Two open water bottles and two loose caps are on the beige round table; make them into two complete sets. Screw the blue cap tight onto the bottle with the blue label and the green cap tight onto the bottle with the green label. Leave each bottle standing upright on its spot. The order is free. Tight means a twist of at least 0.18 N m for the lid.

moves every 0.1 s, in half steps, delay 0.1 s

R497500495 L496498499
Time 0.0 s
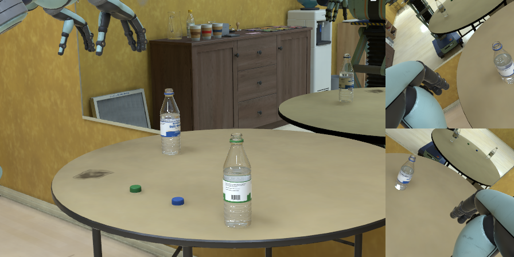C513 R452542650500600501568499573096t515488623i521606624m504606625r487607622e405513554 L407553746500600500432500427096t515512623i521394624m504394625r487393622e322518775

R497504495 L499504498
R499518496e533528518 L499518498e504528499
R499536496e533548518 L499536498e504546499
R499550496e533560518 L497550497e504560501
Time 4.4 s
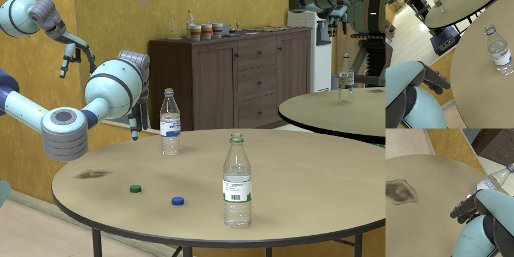C513 R458603671505600497490503599096t515488623i521606624m504606625r487607622e428580578 L407570746500600499432499427096t515512623i523394624m506394625r490460566e322535775

R496568472503492505500e475558510
R497558470503494505500e477548509
R496548472e481538510
R495538476501498502500e487528509
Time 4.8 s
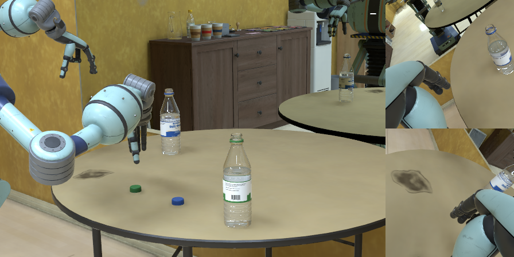C513 R458617666501600500485500599096t515488623i521606624m504606625r487607622e420593578 L407571746500600499432499427096t515512623i523394624m506394625r490460566e322535775

R494526482e496516509
R495514488e503508511
R498504493
hold
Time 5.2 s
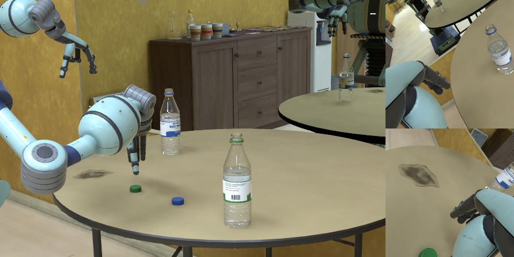C513 R457622663500600500484500599096t515488623i521606624m504606625r487607622e416597577 L407570746500600499432499427096t515512623i523394624m506394625r490460566e322535775

hold
hold
hold
R497498497
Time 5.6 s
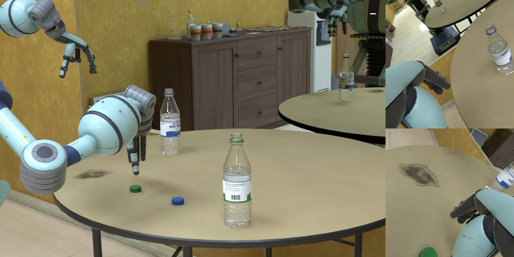C513 R457622663500600500484500599096t515488623i521606624m504606625r487607622e416597577 L407570746500600499432499427096t515512623i523394624m506394625r490460566e322535775

R495496495
hold
hold
hold
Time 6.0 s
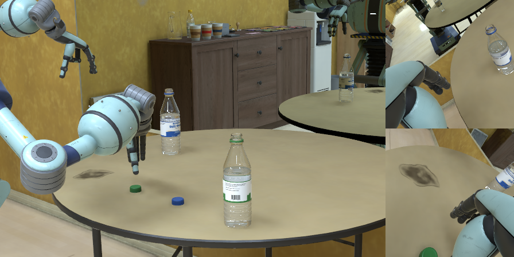C513 R457621663500600500484500599096t515488623i521606624m504606625r487607622e416597576 L407571746500600499432499427096t515512623i523394624m506394625r490460566e322535775

Rt500502501i500498501m500498500r500498500
Rt500505501i500495501m500494500r500494500
Rt500508501i500492501m500491500r500491500
Rt500510501i500491500m500490500r500490500
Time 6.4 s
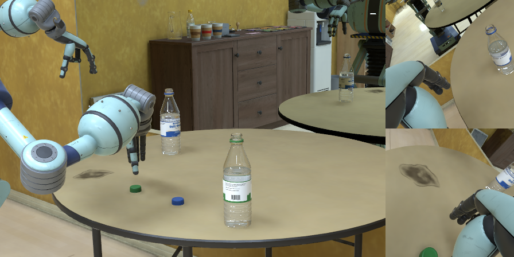C513 R457621663500600500484500599095t515492624i521601625m504602625r488602622e416597576 L407571746500600499432499427096t515512623i523394624m506394625r490460566e322535775

Rt500510500i500490500m500490500r500490500
Rt500511500i500490500m500489500r500490500
Rt500511500i500490500m500489500r500490500
Rt500511500i500489500m500489500r500489500
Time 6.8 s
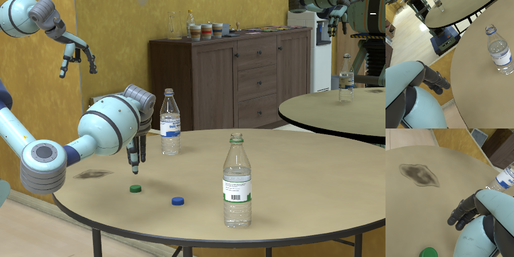C513 R457621663500600500484500599069t515505624i521589625m504589625r488589622e416597576 L407571746500600499432499427096t515512623i523394624m506394625r490460566e322535775

Rt500505500i500498500m500499500r500494500
Rt501514499i500493500m500497500r500496500
Rt500499500i500498500m500497500
Rt499500500i500499500m500499500
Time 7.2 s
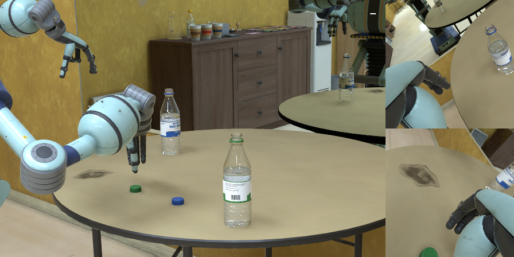C513 R457621663500600500484500599049t516517624i521580625m504583625r488581622e416597576 L407571746500600499432499427096t515512623i523394624m506394625r490460566e322535775

Ri500501500m500498500r500499500
Ri500499500
Ri500499500
hold
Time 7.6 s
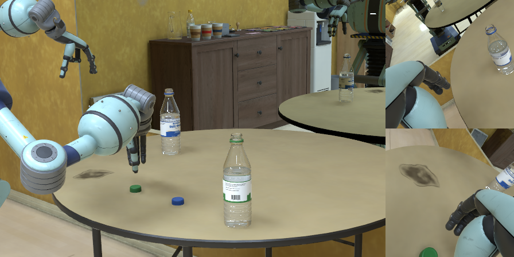C513 R457621663500600500484500599050t515514624i521580625m504580625r488580622e416597576 L407571746500600499432499427096t515512623i523394624m506394625r490460566e322535775

hold
R495516497
R493536496
R491548496500500502500
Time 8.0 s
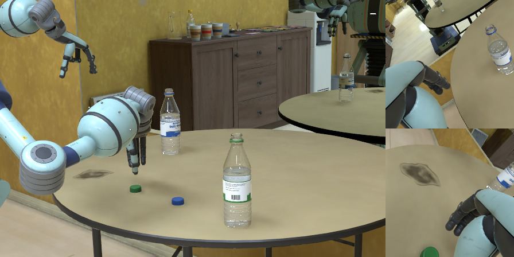C513 R457624663500600500484500599050t515514624i521579625m504580625r488580622e415598576 L407570746500600499432499427096t515512623i523394624m506394625r490460566e322535775

R493548496
R495540497
R497532497
R499516498
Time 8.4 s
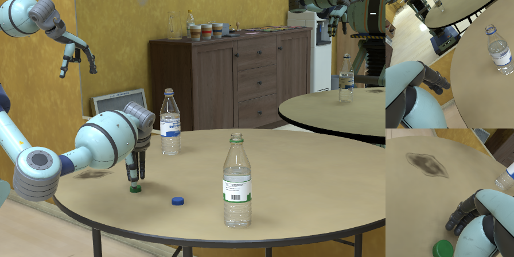C513 R456633662500600500484500599050t515514624i521579625m504580625r488580622e412601576 L407571746500600499432499427096t515512623i523394624m506394625r490460566e322535775

R497506497
hold
hold
R499498498
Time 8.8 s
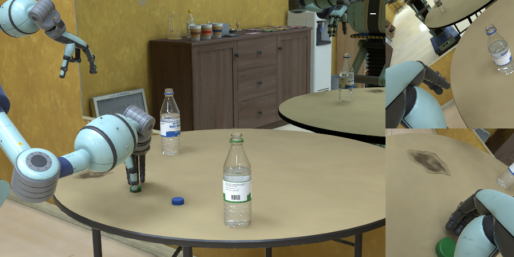C513 R456635662500600500484500599050t515514624i521579625m504580625r488580622e411602576 L407571746500600499432499427096t515512623i523394624m506394625r490460566e322535775

R499502498
R499508498
R499510498
R497510497
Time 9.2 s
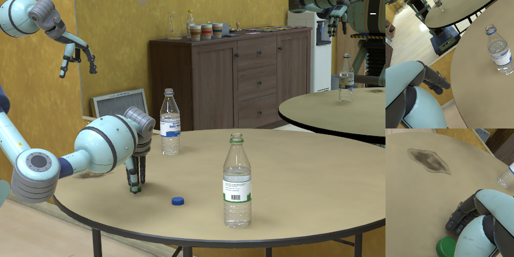C513 R456636662500600500484500599050t515514624i521579625m504580625r488580622e411602576 L407571746500600499432499427096t515512623i523394624m506394625r490460566e322535775

R496510499
R496510499
R499498498t501500500
Rt501501500
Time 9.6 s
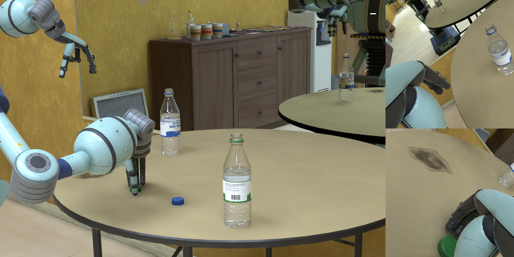C513 R456637662500600500484500599050t514513624i521578625m504579625r488580622e411602576 L406570746500600499432500427096t515512623i523394624m506394625r490460566e322535775

hold
R497498497
hold
hold
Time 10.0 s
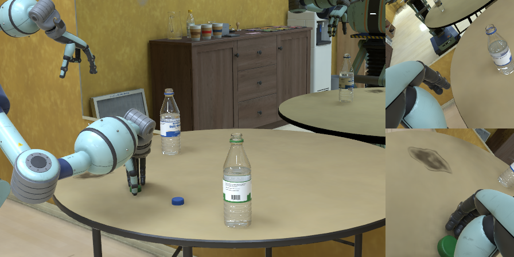C513 R456637662500600500484500599050t515514624i521579625m504579625r488580622e411602576 L407571746500600499432499427096t515512623i523394624m506394625r490460566e322535775

Rt500503500i500497500m500497500r500497500
Rt500506500i500494500m500494500r500494500
Rt500509500i500491500m500491500r500491500
Rt500511500i500489500m500489500r500489500
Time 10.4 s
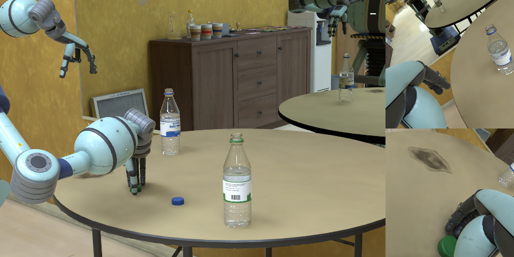C513 R456637662500600500484500599042t515518624i521575625m504575625r488576622e411602576 L407571746500600499432499427096t515512623i523394624m506394625r490460566e322535775

Rt500511500i500489500m500489500r500489500
Rt500509500i500495500m500495500r500495500
Rt499498500i500495500m500500499r500495500
Rt500506498i500497499m500497499r500495500
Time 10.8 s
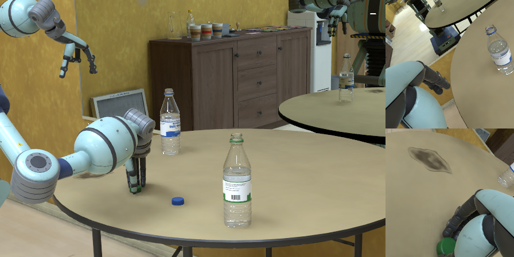C513 R456637662500600500484500599026t516526625i521565626m504567626r488565622e411602576 L407570746500600499432499427096t515512623i523394624m506394625r490460566e322535775

Rt501513496i500493498m500495498
Rt501517495i500493497m500494498
Rt501512497i500494498m500495498
hold
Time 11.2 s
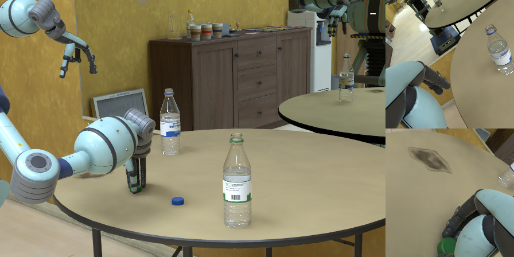C513 R456637662500600500484500599023t515527624i521564625m504567626r488560622e411602576 L407571746500600499432499427096t515512623i523394624m506394625r490460566e322535775

hold
R492474500
R481454504
R455454518
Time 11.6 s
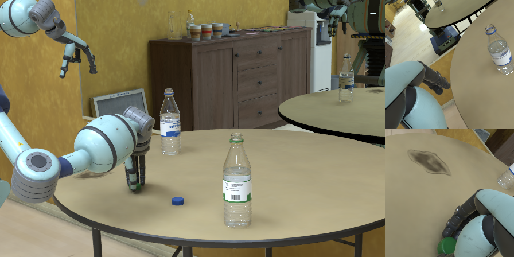C513 R455633663500600500484500599024t516527624i522564625m504567625r488560622e411602576 L407571746500600499432499427096t515512623i523394624m506394625r490460566e322535775

R425472531
R408488541502500500500
R400496546t501512497i499493498m501494498
R401498544t501514496
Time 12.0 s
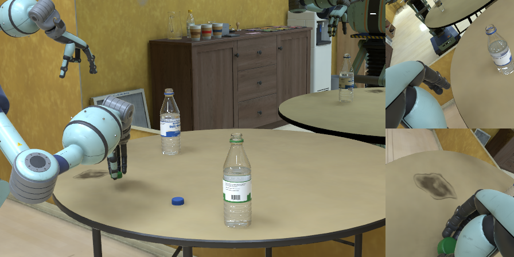C513 R440629670500600500484500599024t516527624i522564625m504567625r488560622e411602576 L407571746500600499432499427096t515512623i523394624m506394625r490460566e322535775

R405498543t501516496i499492498m501493498
R421506536m500493498e501530537
R438516528e495534536
R461528515t501513497i499493498
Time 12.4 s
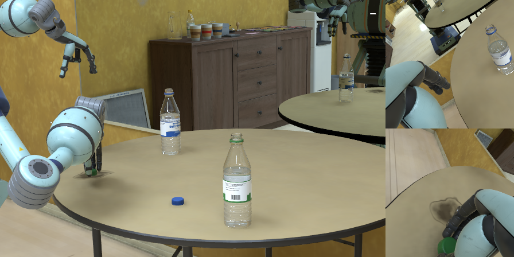C513 R422630679500600500484500599023t516528624i521564625m504567626r488560622e409606579 L407570746500600499432499427096t515512623i523394624m506394625r490460566e322535775

R480534505t501510498i499494498m500494498
R494524499
hold
Rm501495498
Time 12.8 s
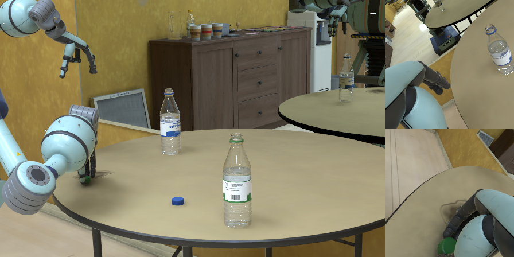C513 R419635681500600500484500599024t516527624i520564625m503567626r488560622e406610580 L407571746500600499432499427096t515512623i523394624m506394625r490460566e322535775

hold
R499500498
R499504498
R499508498
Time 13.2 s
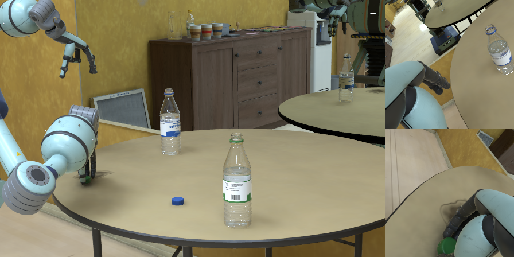C513 R419635681500600500484500599024t516526624i520564625m504567625r488560622e406610580 L407571746500600499432499427096t515512623i523394624m506394625r490460566e322535775

R499510498
R499510498
R499510498
R499498498t500512497
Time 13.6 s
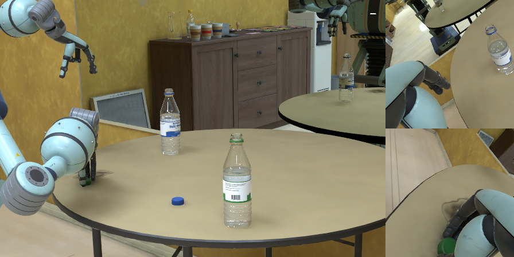C513 R419637681500600500484500599024t516526624i520564625m504567625r488560622e405610580 L407570746500600499432499427096t515512623i523394624m506394625r490460566e322535775

Rt500513496 L498500500
hold
Rm500494498
hold
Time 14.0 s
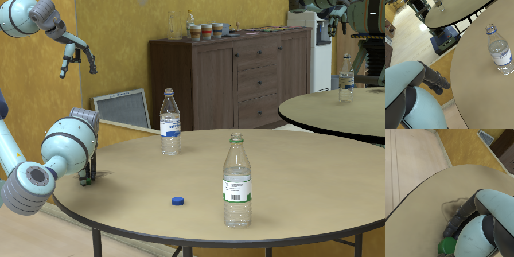C513 R419637681500600500484500599024t515527624i520564625m504567625r488560622e406610580 L407571746500600499432499427096t515512623i523394624m506394625r490460566e322535775

hold
Rt500509498i500495499m501495499
Rt500503500i500498500m500498500
Rt500499500i500501500m500501500
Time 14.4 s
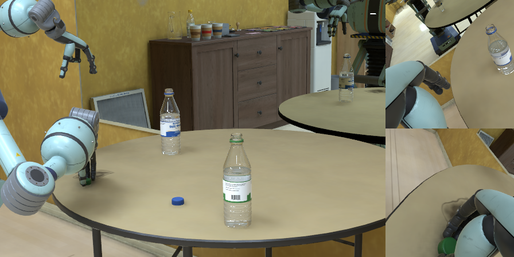C513 R419637681500600500484500599024t515527624i521564625m504568626r488560622e405610580 L407571746500600499432499427096t515512623i523394624m506394625r490460566e322535775

Rr500501500
Ri500501500r500502500
Rt500499500i500501500m500501500
R499500496t500497500i500503500m500503500r500504500
